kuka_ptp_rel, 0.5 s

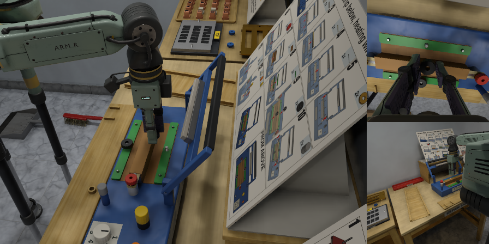R joints 88 110 -82 107 112 -92 14, 621 -233 130, 0 0 -100, 13 -99 0, 26. Torso joints 608. Base. Camera 793 -821 660, -13 76 -64, 99 14 -4

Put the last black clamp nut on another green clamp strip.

PTP_REL {A1 -4.34, A2 -0.57, A3 -3.02, A4 -2.97, A5 -1.41, A6 1.52, A7 0.53}
GRIP(22.4)
SET_torso({t1 -2.2})
